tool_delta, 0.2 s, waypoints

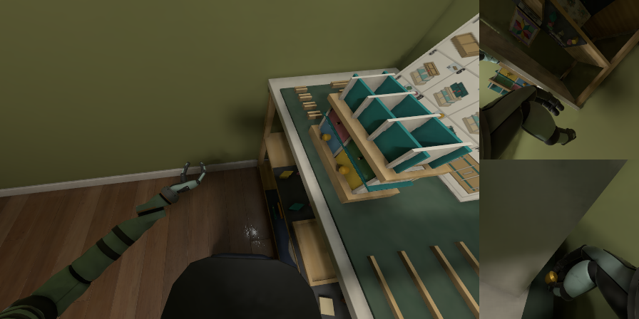R 759 392 267, 10 96 25, 15 -26 95, 13, tips 11 27 104, 18 56 106, 4 50 103. L -172 515 286, 8 -6 99, -100 0 8, 36, tips 12 -15 105, 18 -63 105, 3 -63 105. Base. Camera 1219, -1 86 52, 100 1 0

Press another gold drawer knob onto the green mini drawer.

R500501501500500500503t500499499i501502499m500502500 L500500500500500500499t500500500i500500500m500500500 B500500500
